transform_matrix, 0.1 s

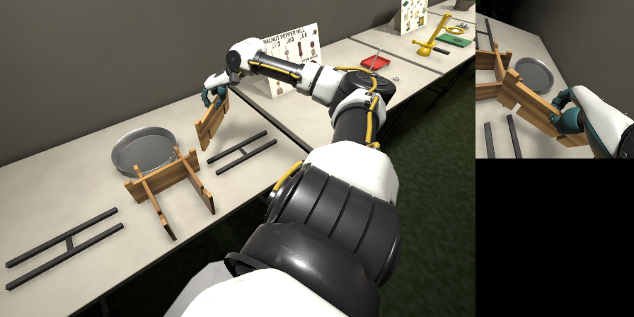R 452 -535 245, 5 2 -100, 94 33 5, 5, tips 16 47 122, 24 68 125, 7 67 125, -10 43 56, -22 42 50. Base. Head -55 50. Camera 35 -71 702, 37 -52 -77, -82 -57 0
matrix: -0.328 0.943 0.049 0.452 0.945 0.328 0.018 -0.535 0.001 0.052 -0.999 0.245; gripper: 0.005; thumb: 0.016 0.047 0.122; index: 0.024 0.068 0.125; middle: 0.007 0.067 0.125; ring: -0.010 0.043 0.056; little: -0.022 0.042 0.050
base: 0.000 0.000 0.000
head: -0.961 0.874

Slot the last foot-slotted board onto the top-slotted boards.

matrix: -0.245 0.966 0.084 0.471 0.969 0.244 0.026 -0.505 0.005 0.088 -0.996 0.251; gripper: 0.000; thumb: 0.019 0.077 0.103; index: 0.021 0.051 0.119; middle: 0.005 0.049 0.116; ring: -0.011 0.043 0.056; little: -0.021 0.041 0.051
